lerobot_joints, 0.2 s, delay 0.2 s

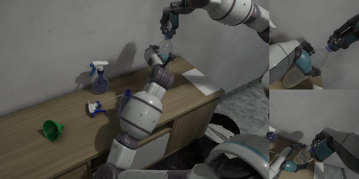R joints 136 35 -73 104 -112 103 -105, 764 -69 339, 0 1 -100, 98 -21 -1, 21, tips 21 37 153, 34 78 154, 8 79 153. L joints 77 29 -39 123 22 -59 112, 764 -64 227, 33 -91 -26, -94 -34 0, 75, tips 22 -8 153, 30 -104 154, 5 -103 154. Torso joints 307. Camera 30 639 889, 59 -44 -68, -54 -84 7
{"right_j1.pos": 136.2, "right_j2.pos": 34.6, "right_j3.pos": -73.3, "right_j4.pos": 104.2, "right_j5.pos": -112.1, "right_j6.pos": 102.6, "right_j7.pos": -105.0, "right_grip.pos": 18, "right_thumb_x.pos": 21.1, "right_thumb_y.pos": 37.1, "right_thumb_z.pos": 152.6, "right_index_x.pos": 34.0, "right_index_y.pos": 78.1, "right_index_z.pos": 153.6, "right_middle_x.pos": 7.7, "right_middle_y.pos": 78.9, "right_middle_z.pos": 153.4, "left_j1.pos": 77.0, "left_j2.pos": 28.6, "left_j3.pos": -39.2, "left_j4.pos": 123.4, "left_j5.pos": 21.8, "left_j6.pos": -58.5, "left_j7.pos": 112.4, "left_grip.pos": 63, "left_thumb_x.pos": 21.5, "left_thumb_y.pos": -8.0, "left_thumb_z.pos": 153.4, "left_index_x.pos": 30.0, "left_index_y.pos": -103.8, "left_index_z.pos": 154.4, "left_middle_x.pos": 5.5, "left_middle_y.pos": -103.0, "left_middle_z.pos": 154.0, "t1.pos": 306.6}

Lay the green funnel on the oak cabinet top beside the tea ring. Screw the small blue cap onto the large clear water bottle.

{"right_j1.pos": 152.3, "right_j2.pos": 26.4, "right_j3.pos": -95.6, "right_j4.pos": 96.1, "right_j5.pos": -98.5, "right_j6.pos": 111.2, "right_j7.pos": -67.2, "right_grip.pos": 5, "right_thumb_x.pos": 24.1, "right_thumb_y.pos": 56.6, "right_thumb_z.pos": 146.7, "right_index_x.pos": 32.2, "right_index_y.pos": 68.1, "right_index_z.pos": 150.6, "right_middle_x.pos": 8.1, "right_middle_y.pos": 69.3, "right_middle_z.pos": 150.4, "left_j1.pos": 77.2, "left_j2.pos": 28.6, "left_j3.pos": -39.2, "left_j4.pos": 123.4, "left_j5.pos": 21.7, "left_j6.pos": -58.6, "left_j7.pos": 112.4, "left_grip.pos": 51, "left_thumb_x.pos": 22.9, "left_thumb_y.pos": -42.0, "left_thumb_z.pos": 149.4, "left_index_x.pos": 29.7, "left_index_y.pos": -82.4, "left_index_z.pos": 152.2, "left_middle_x.pos": 5.9, "left_middle_y.pos": -91.2, "left_middle_z.pos": 152.1, "t1.pos": 304.8}
